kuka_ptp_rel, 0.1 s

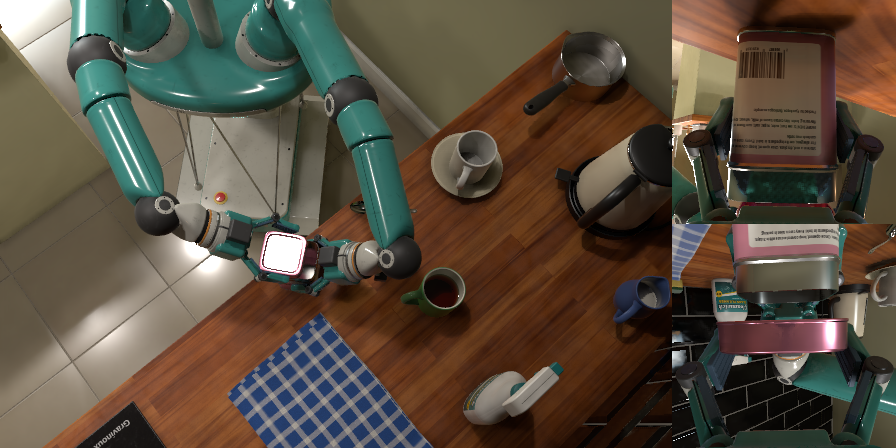R joints -27 67 44 42 53 -80, 613 251 149, 8 86 -50, -100 9 0, 81. L joints 20 61 32 24 99 -112, 610 270 58, -5 -72 -69, 100 -7 0, 73. Torso joints 534. Camera 888 349 1139, -32 -2 -95, -8 100 1

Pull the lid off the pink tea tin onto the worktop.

R: PTP_REL {A1 0.52, A2 -1.63, A3 3.07, A4 0.69, A5 -1.98, A6 -0.58}
R: GRIP(71.0)
L: PTP_REL {A1 -0.01, A2 -0.07, A3 0.13, A4 -0.01, A5 -0.06, A6 -0.02}
L: GRIP(63.4)
